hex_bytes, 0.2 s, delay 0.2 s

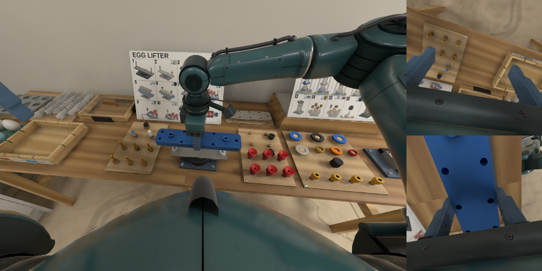R -16 339 284, 0 100 1, -10 1 -100, 60. L -377 152 186, 0 100 0, -100 0 0, 110. Base. Head 0 49. Camera 455, 0 75 66, 100 0 0

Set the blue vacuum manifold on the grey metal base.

80080383D8008008008A6800800800800800800000800800800800800
